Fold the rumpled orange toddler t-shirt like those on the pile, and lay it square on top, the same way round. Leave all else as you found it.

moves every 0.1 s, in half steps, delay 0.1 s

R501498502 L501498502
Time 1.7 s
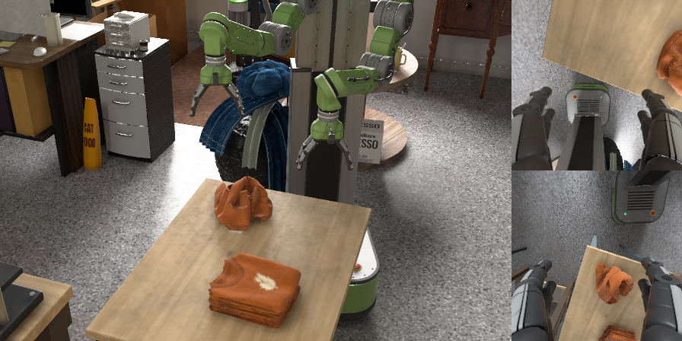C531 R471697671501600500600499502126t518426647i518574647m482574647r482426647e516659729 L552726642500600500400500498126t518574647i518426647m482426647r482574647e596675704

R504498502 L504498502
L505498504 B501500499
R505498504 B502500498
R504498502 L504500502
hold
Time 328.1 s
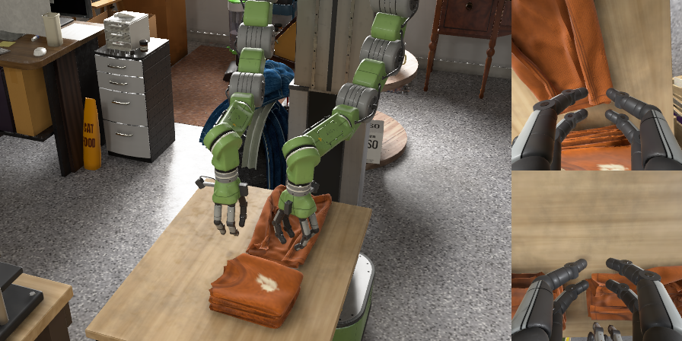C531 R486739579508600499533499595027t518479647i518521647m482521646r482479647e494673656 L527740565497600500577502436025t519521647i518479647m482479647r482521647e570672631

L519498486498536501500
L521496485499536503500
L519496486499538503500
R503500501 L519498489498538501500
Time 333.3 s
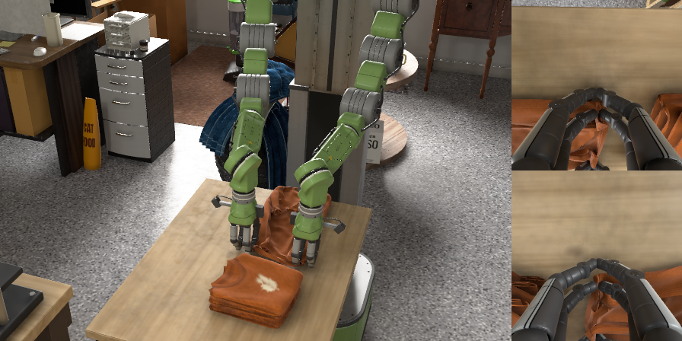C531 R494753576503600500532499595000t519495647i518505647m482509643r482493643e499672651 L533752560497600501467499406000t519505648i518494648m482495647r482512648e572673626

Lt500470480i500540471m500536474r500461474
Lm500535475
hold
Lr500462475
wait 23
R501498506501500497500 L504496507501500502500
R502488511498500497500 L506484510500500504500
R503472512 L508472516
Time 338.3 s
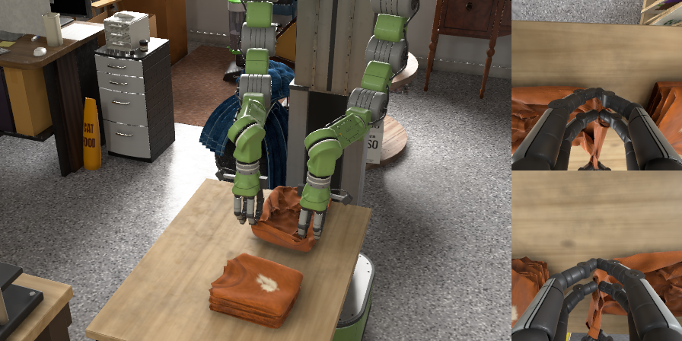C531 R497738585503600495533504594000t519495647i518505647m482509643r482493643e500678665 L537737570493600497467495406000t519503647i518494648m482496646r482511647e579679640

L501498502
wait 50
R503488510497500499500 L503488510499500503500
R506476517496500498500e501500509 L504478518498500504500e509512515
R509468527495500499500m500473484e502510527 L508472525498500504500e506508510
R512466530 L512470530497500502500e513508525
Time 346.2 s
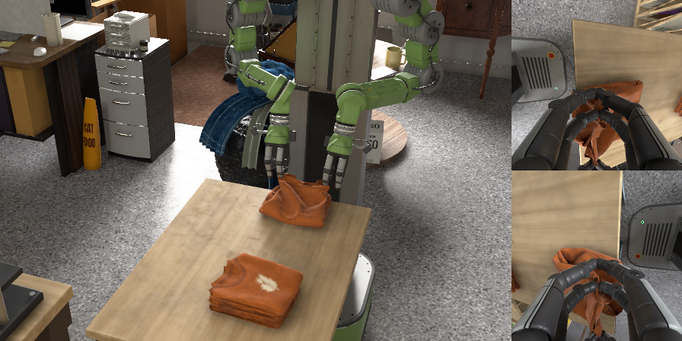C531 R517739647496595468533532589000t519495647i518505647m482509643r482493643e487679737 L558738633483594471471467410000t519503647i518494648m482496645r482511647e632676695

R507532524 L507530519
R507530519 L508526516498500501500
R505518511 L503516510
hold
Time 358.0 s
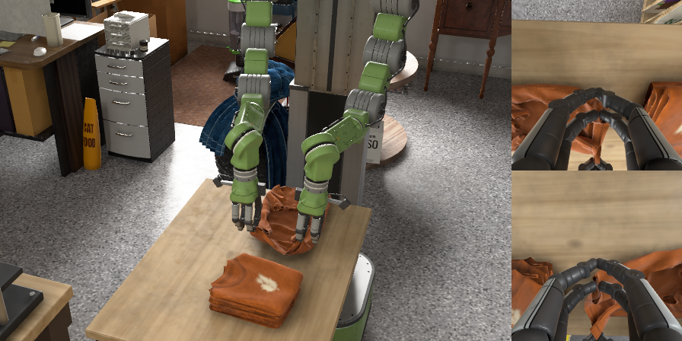C531 R496741579504600497532502595000t519495647i518505647m482509643r482493643e499676660 L535739565494600499467497406000t519503647i518494648m482496645r482511647e577677635

R494536471502500499500 L491538470502500499500
R493530476 L490536471502500499500
R492526479500500500500 L493534476
R492524484500500500500 L494526483500500500500
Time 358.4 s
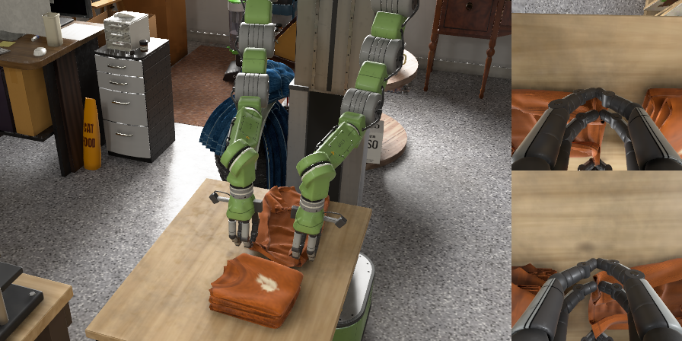C531 R494748573505600499532499595000t519495647i518505647m482509643r482493643e498671650 L533747558495600501467500406000t519503647i518494648m482496645r482511647e573673626

R495514491 L498516492
R497504499500500500500
hold
hold
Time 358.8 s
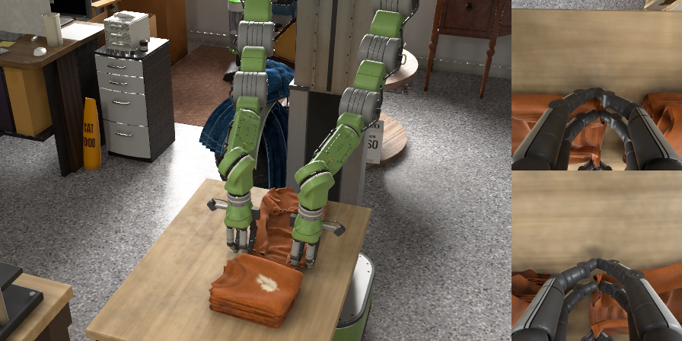C531 R493751570505600500532498595000t519495647i518505647m482509643r482493643e497668646 L532750556495600502467500406000t519503647i518494648m482496645r482511647e571671622

hold
hold
hold
R502498503
hold
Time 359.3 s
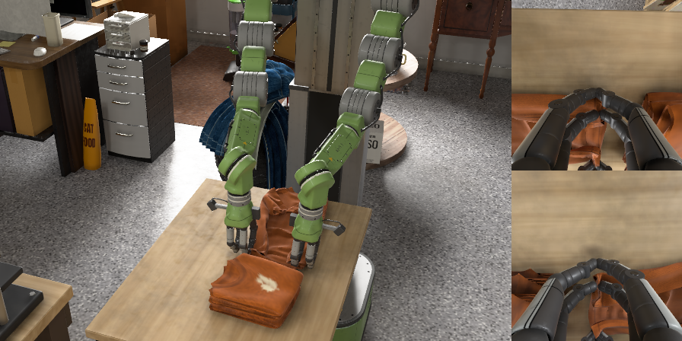C531 R493751571505600500532498595000t519495647i518505647m482509643r482493643e497668646 L532750556495600501467500406000t519503647i518494648m482496645r482511647e571671623

hold
hold
hold
R499498503
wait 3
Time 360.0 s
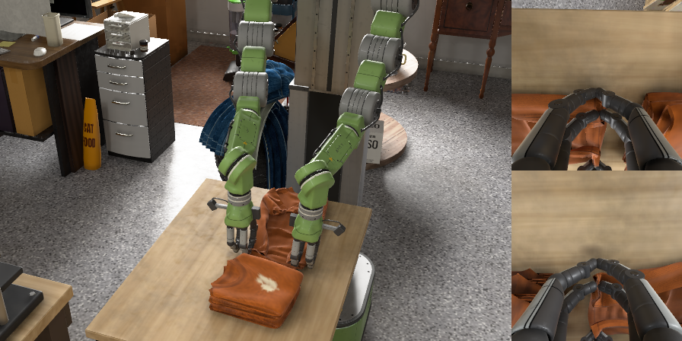C531 R493751571505600500532498595000t519495647i518505647m482509643r482493643e497668646 L532750556495600501467500406000t519503647i518494648m482496645r482511647e571671623

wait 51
R499498498i500462473
R500498496t500522486i500468479m500477488r500522488
R499498494t500506495i500488492m500491497r500508497
R497496495t500497499i500502499m500499503r500499503
R497490495t500489500i500512500m500507503r500491503
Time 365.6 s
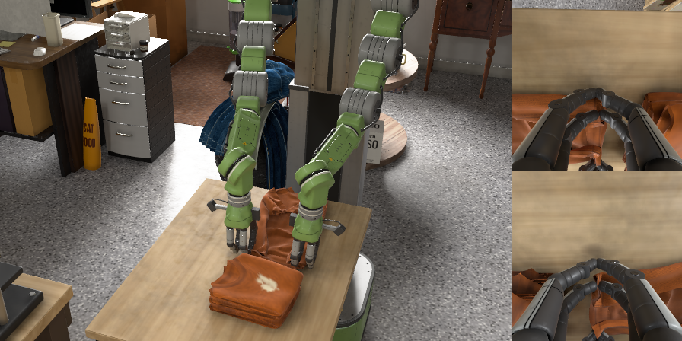C531 R493751570505600500532498595000t519494647i518505647m482509643r482493643e497667644 L532750556495600501467500406000t519503647i518494648m482496645r482511647e571671623

R498486497t500488501i500514501m500512503r500487503
R499474498m500512501r500488501
R501468502t500496500m500505500r500495500
R502470508500504500500
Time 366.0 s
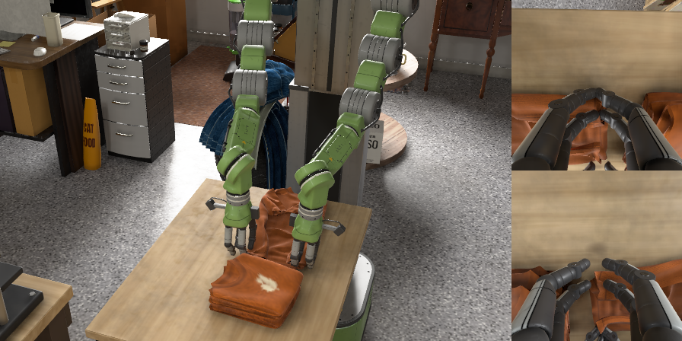C531 R492749568505600500532498595019t519482647i518517647m482519647r482481647e497666644 L532750556495600501467500406000t519503647i518494648m482496645r482511647e571671623

R507476515499510498500m500498500r500501500
R508476521499514498500r500501500
R508474525499514498500m500499500
R510476529499516498500
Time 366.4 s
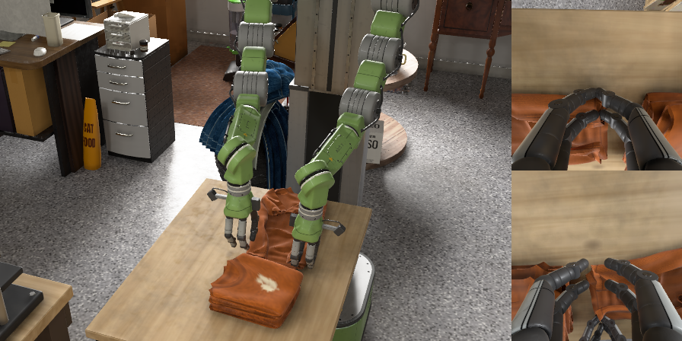C531 R493743570506600499538499592022t519481647i518519647m482519647r482480647e497669648 L532750556495600501467500406000t519503647i518494648m482496645r482511647e571671623

R512480535498520497500t500499500m500501500
R514484538498522497500
R517488543498524497500
R521492546498524497500
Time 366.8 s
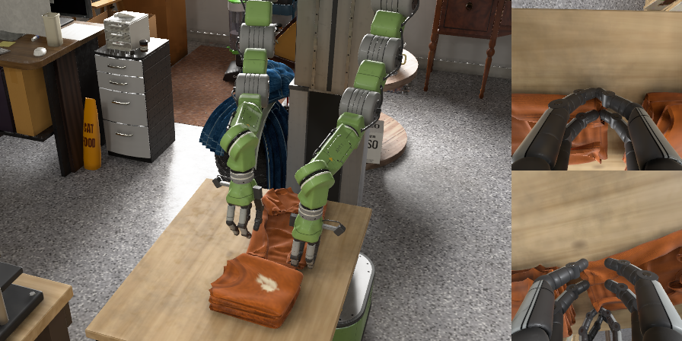C531 R495739577507600496550500586023t519481647i518519647m482520647r482481647e498674657 L532750556495600501467500406000t519503647i518494648m482496645r482511647e571671623

R523494549498524497500i500501500r500499500
R526494550498526497500
R527496552498528497500
R527496552498528497500
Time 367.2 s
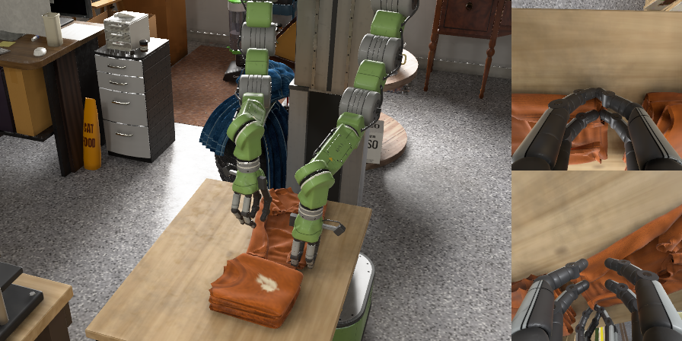C531 R499737585508599492563501577023t519480647i518519647m482520647r482480647e501680669 L532750556495600501467500406000t519503647i518494648m482496645r482511647e571671623

R528496551498526497500t500499500
R529498548498526497500
R529502548498526497500
R529506543498524497500
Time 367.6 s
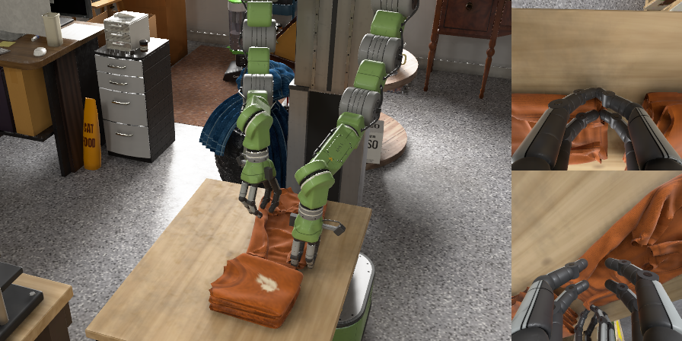C531 R506736596508599488579501561024t519480647i518520647m482520647r482480647e502684681 L532750556495600501467500406000t519503647i518494648m482496645r482511647e571671623

R529510541497524495500i500501500m500501500
R526512535498522497500
R525512534496520498500
R523510533496518498500
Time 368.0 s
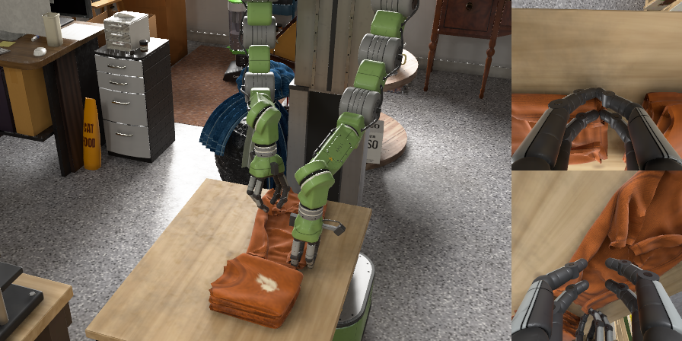C531 R512738605508598484589500546025t519479647i518521647m482520647r482480647e503686692 L532750556495600501467500406000t519503647i518494648m482496645r482511647e571671622

R519510531498516497500
R516510526499514498500
R512510520499510498500
R507504512499506498500
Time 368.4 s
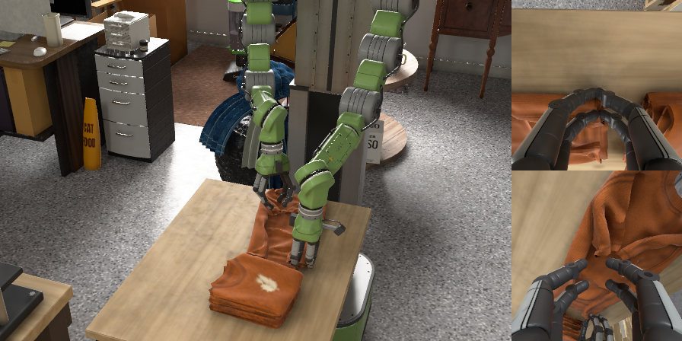C531 R516741611508598482594499535025t519479647i518521647m482521647r482480647e503687699 L532750556495600501467500406000t519503647i518494648m482496645r482511647e571671622

hold
hold
hold
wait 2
R501500502
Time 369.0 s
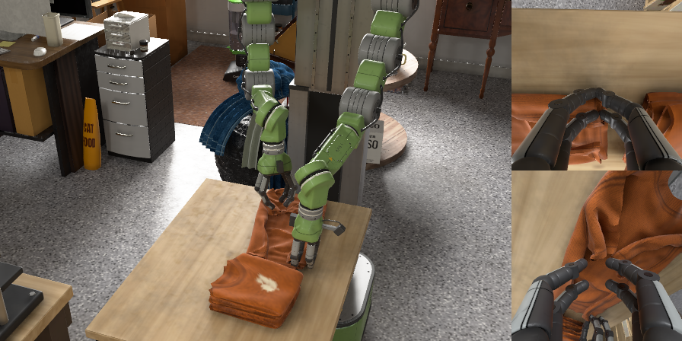C531 R516741612508598481595499533025t519479647i518521647m482521647r482480647e503687701 L532750556495600501467500406000t519503647i518494648m482496645r482511647e571671622

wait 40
R500504504
R502510508
R503518512
R503522512
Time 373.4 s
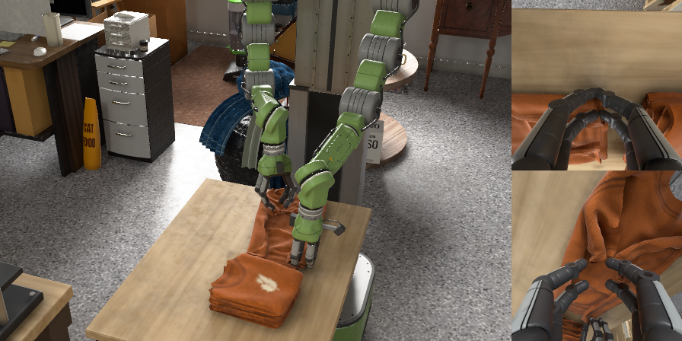C531 R517743613508598481595499533025t519479647i518521647m482521647r482480647e503688701 L532750556495600501467500406000t519503647i518494648m482496645r482511647e571671622

R503524512
R502524511
R500522507
R499518503
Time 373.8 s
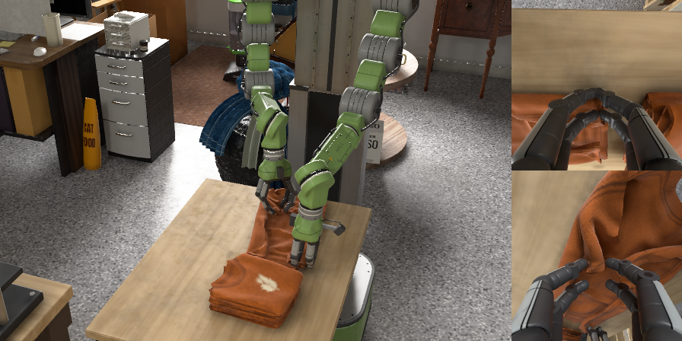C531 R517748615508598481595499533025t519479647i518521647m482521647r482480647e503688704 L532750556495600501467500406000t519503647i518494648m482496645r482511647e571671622

R500510500
hold
hold
Rt500503500i500497500m500497500r500503500
Rt500506498i500490497m500490497r500509497
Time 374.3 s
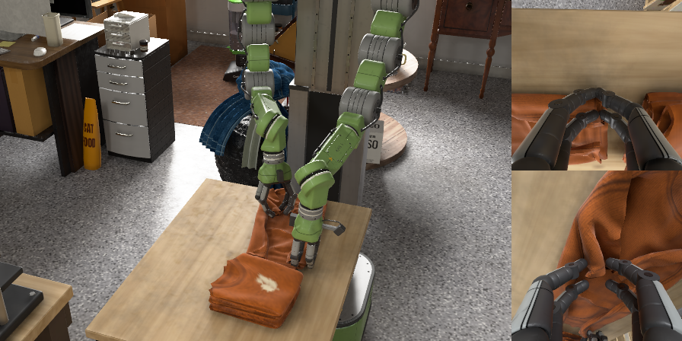C531 R517750615508598481595499533025t519480647i518521647m482521647r482480647e503688704 L532750556495600501467500406000t519503647i518494648m482496645r482511647e571671622

Rt500513495i500480492m500481492r500518493
Rt500515494i500478490m500478490r500521491
Rt500513495i500482492m500483492r500517492
Rt500513494i500482491m500484492r500517492
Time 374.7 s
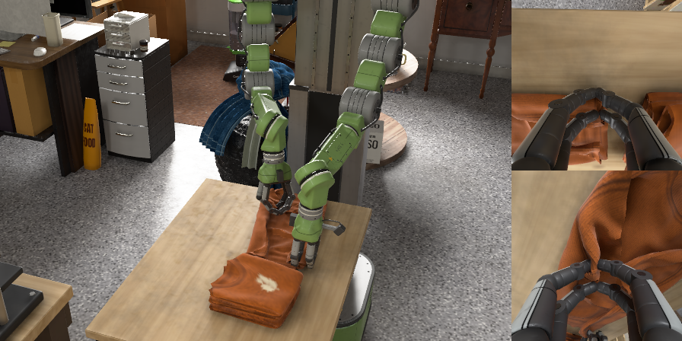C531 R517750615508598481595499533001t519490643i518507642m482505641r482495642e503688704 L532750556495600501467500406000t519503647i518494648m482496645r482511647e571671622

Rt500516492i500478488m500480490r500520489
Rt500519490i500474485m500476487r500524486
Rt500520490i500473484m500475486r500525485
Rm500475485
Rt500521489i500472483r500526484
Rm500475484
R501498502
R504488500r500527484
R508480498
R513476494
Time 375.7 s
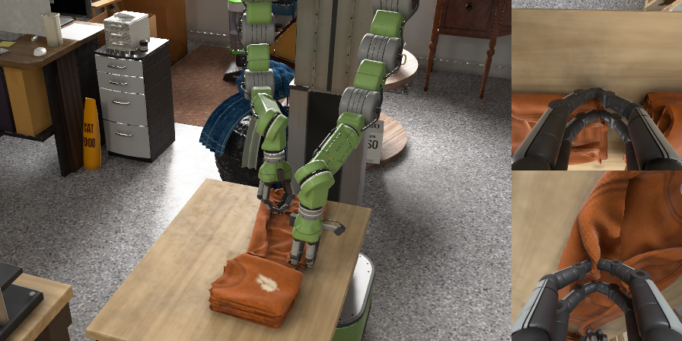C531 R517749614508598481595499533000t518491644i518507643m482504642r482495643e503688704 L532750556495600501467500406000t519503647i518494648m482496645r482511647e571671622

R517478494m500474484r500527483
R523482491
R526488489
R528494488t500521488
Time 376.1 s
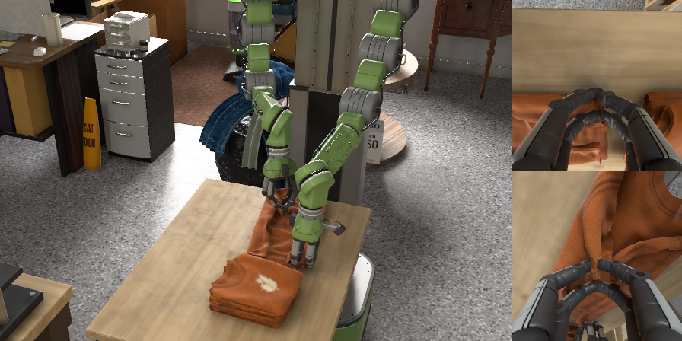C531 R520745613508598481595499533000t518491644i518507643m482505642r482495643e503688701 L532750556495600501467500406000t519503647i518494648m482496645r482511647e571671622

R526498489
R523504491
R517510494
R511514495
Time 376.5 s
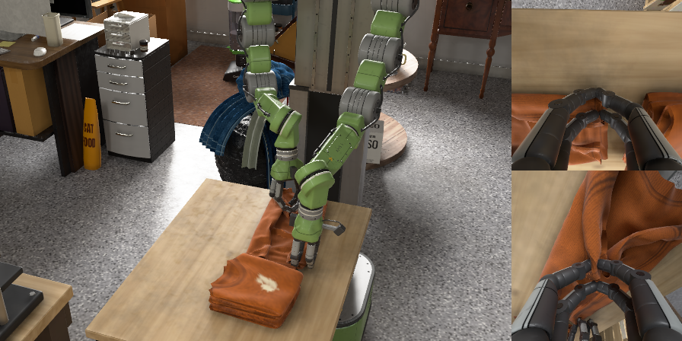C531 R526745610508598481595499533000t518491644i518507643m482505642r482495643e504688698 L532750556495600501467500406000t519503647i518494648m482496645r482511647e571671622

R508516498
R504512500
hold
hold
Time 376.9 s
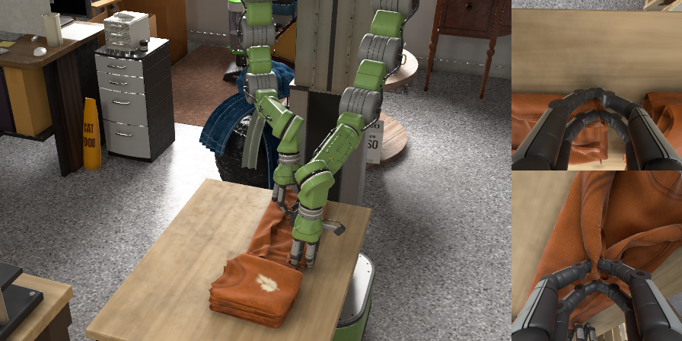C531 R528748609508598481595499533000t518491644i518507643m482505642r482495643e505688697 L532750556495600501467500406000t519503647i518494648m482496645r482511647e571671623

hold
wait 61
R499504503
R500508504t500520490i500474485m500476486r500524485
R505506504t500517492i500477488m500480489r500521489
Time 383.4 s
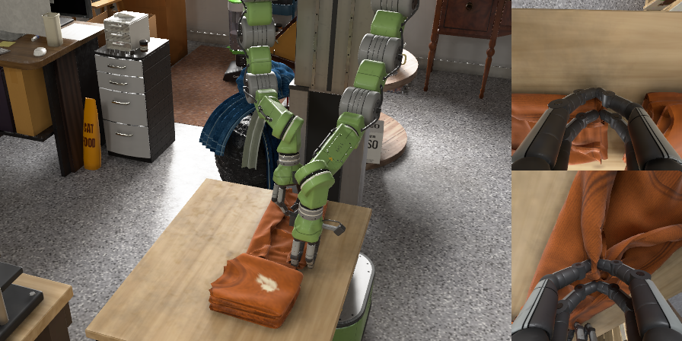C531 R527749609508598481595499533000t518491644i518507643m482505642r482495643e504688697 L532750556495600501467500406000t519503647i518494648m482496645r482511647e571671622

R508502505t500515493i500479490m500482490r500519490
R509498504t500510495i500486493m500488494r500512494
R509496504t500501500i500499500m500501501r500499500
R509492504t500491502i500512503m500514504r500487503
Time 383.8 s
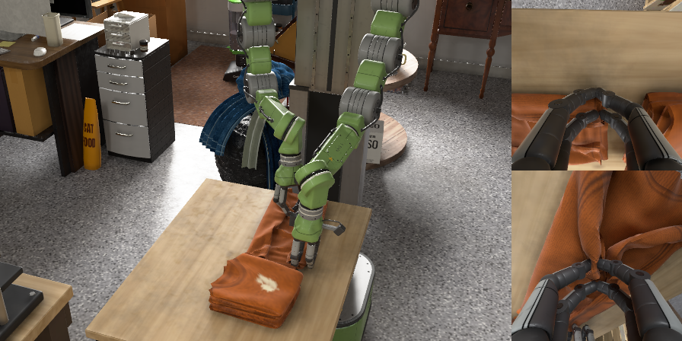C531 R529749610508598481595499533001t518490645i518507644m482505643r482494643e504688697 L532750556495600501467500406000t519503647i518494648m482496645r482511647e571671622

R508488505t500490502i500514503m500515503r500486503
R503478505t500490501i500513502m500512502
R499470503t500496500i500506501
R493474497501496502500t500499500i500501500
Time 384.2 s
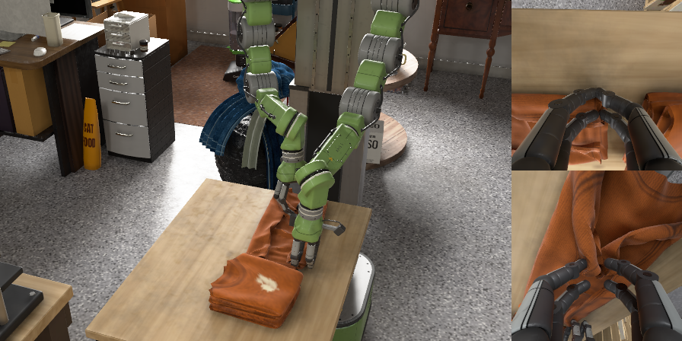C531 R530746610508598481595499533025t518479647i518520646m482519646r482481646e505688697 L532750556495600501467500406000t519503647i518494648m482496645r482511647e571671622

R489480490501490502500t500501500
R484480486501486502500
R481476481501486502500
R477476477502484503500
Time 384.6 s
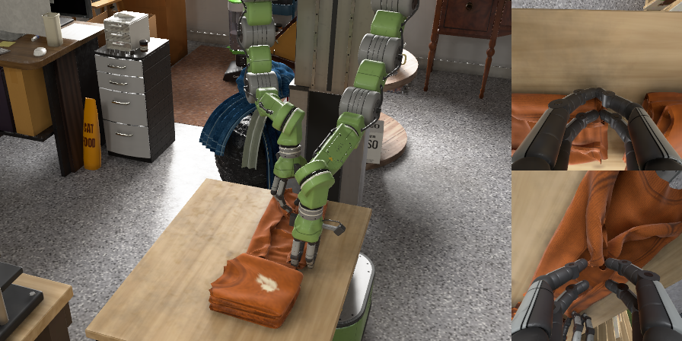C531 R527741608508598482592499539024t518480647i518520647m482520646r482480646e505687695 L532750556495600501467500406000t519503647i518494648m482496645r482511647e571671622

R472478473502480503500t500499500i500501500m500501500r500499500
R467482469502478503500
R463488466504478502500
R459492467503476505500
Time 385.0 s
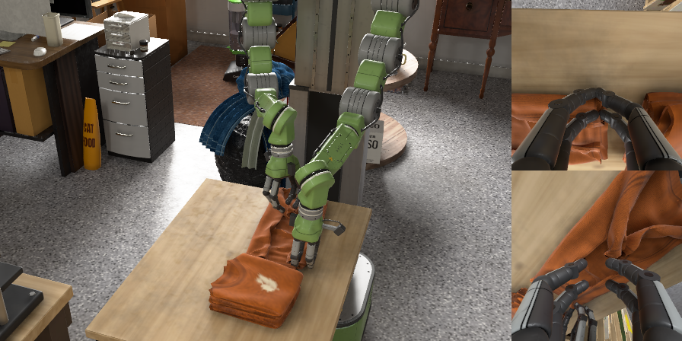C531 R521737602509598485585500552026t518479647i518521647m482521647r482479646e505686689 L532750556495600501467500406000t519503647i518494648m482496645r482511647e571671622

R452496468503474505500
R447498467503474505500
R446498465502474503500t500499500i500501500m500501500r500499500
R449498463502474503500
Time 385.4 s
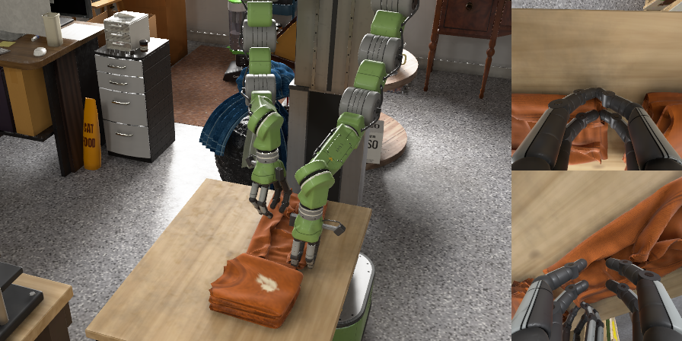C531 R511737594508599490574501567026t518479647i518521647m482521647r482479647e504683680 L532750556495600501467500406000t519503647i518494648m482496645r482511647e571671623

R453500461503472505500
R458500458501472506500
R463500459500474504500r500499500
R471504459502476503500
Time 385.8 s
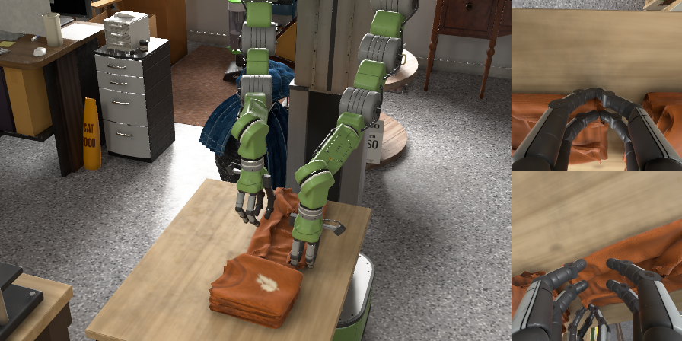C531 R501737586508599493559501581028t518478647i518522647m482522647r482478647e501680669 L532750556495600501467500406000t519503647i518494648m482496645r482511647e571671623

R472510458502478503500
R477512458500478504500
R481514460500480504500t500499500i500501500m500501500
R483516464500482504500
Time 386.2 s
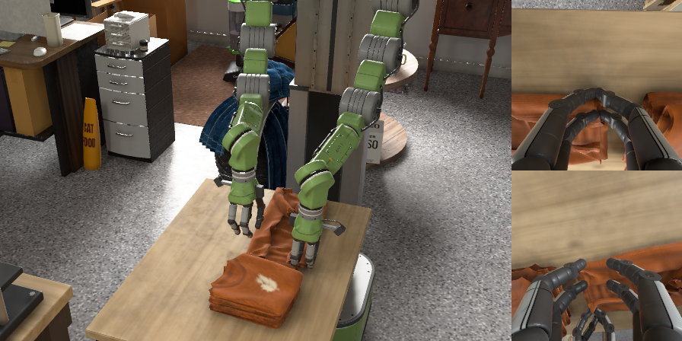C531 R495740577506600496544501590028t518478647i518522647m482522647r482478647e499675658 L532750556495600501467500406000t519503647i518494648m482496645r482511647e571671623

R485516467499484503500
R491514473501486502500
R493510481501490502500
R498504489
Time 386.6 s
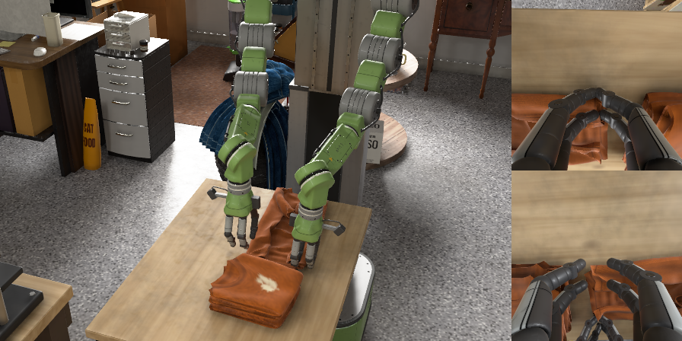C531 R493743570505600499534499594030t518477647i518523647m482523647r482478647e497669648 L532750556495600501467500406000t519503647i518494648m482496645r482511647e571671623

R499500498498498501500
hold
hold
hold
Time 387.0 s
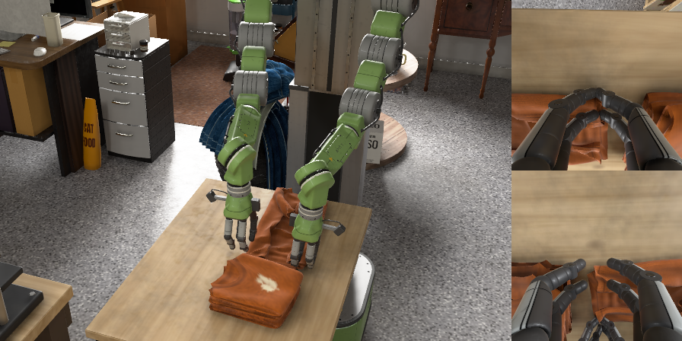C531 R492744569505600498532500595030t518477647i518523647m482523647r482478647e497668646 L532750556495600501467500406000t519503647i518494648m482496645r482511647e571671623

hold
hold
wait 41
R501506502r500499500
R500516500
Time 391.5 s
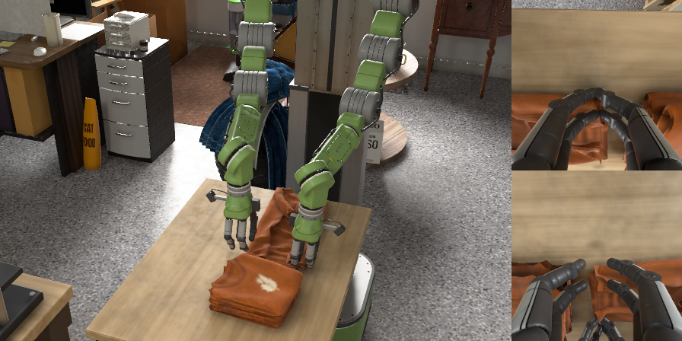C531 R492744569505600498533500595030t518477647i518523647m482523647r482477647e497668646 L532750556495600501467500406000t519503647i518494648m482496645r482511647e571671623

R502524499501500502500
R502528499t500499500i500501500m500501500
R502528499501500502500
R501526502
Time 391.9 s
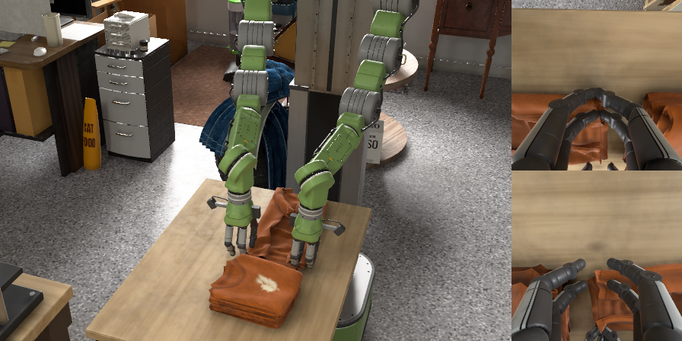C531 R492750568504600499532500595031t518477647i518523647m482523647r482477647e497666644 L532750556495600501467500406000t519503647i518494648m482496645r482511647e571671623

R503522501500500500500
R502520503t500502500i500498500m500498500r500502500
R501512506500500500500t500504499i500494499m500494499r500506499
R502512511t500509497i500486496m500486497r500513496
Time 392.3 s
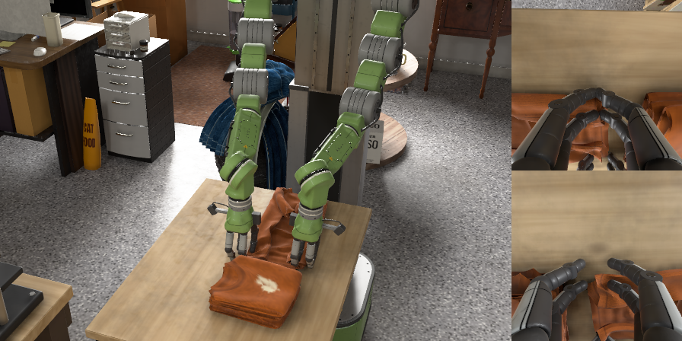C531 R493753568504600500533499595030t518477647i518523646m482523646r482478647e497664641 L532750557495600501467499406000t519503647i518494648m482496645r482511647e571671623

R501510509501500502500t500517493i500476490m500476491r500524490
R501508509t500523490i500468484m500468485r500531484
R501504509t500520491i500474485m500473486r500527485
R502500511t500512496i500485493m500479491r500521490
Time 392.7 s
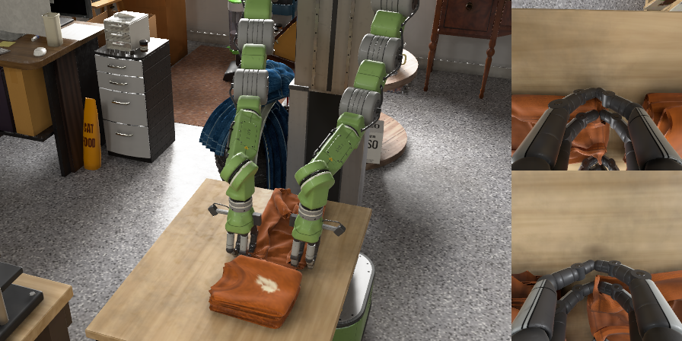C531 R493754569504600500533499595000t518492641i518503639m482508641r482492641e497665641 L532750556495600501467500406000t519503647i518494648m482496645r482511647e571671623

R503500512t500513495i500484493m500478490r500523489
R503502512t500494505i500508507m500511505r500491505
R502502511t500496504r500491504
R500504512t500498501i500502502m500500501r500501500
